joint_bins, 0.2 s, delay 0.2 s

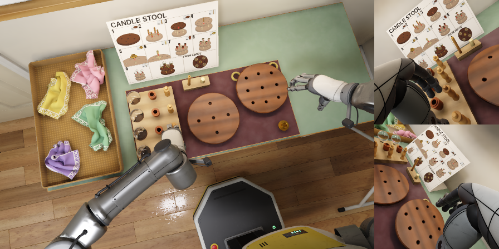R joints 72 88 -60 118 -89 56 -160, 530 -249 262, 0 0 -100, 87 50 0, 104, tips 9 -10 133, 25 112 135, 6 113 135, -11 113 131. L joints 86 77 -81 127 -118 68 -103, 527 219 184, 0 0 -100, -100 0 0, 47, tips 13 -19 134, 26 -83 136, 7 -82 135, -11 -43 71. Torso joints 678. Base. Camera 423 217 1087, 17 -6 -98, -30 -95 0

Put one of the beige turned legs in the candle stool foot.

128 128 128 128 127 127 128 255 128 128 128 128 128 128 128 128 128 128 128 128 120 122 120 127 112 124 137 115 128 128 128 128 128 128 128 128 128 128 128 128 129 128 128 128
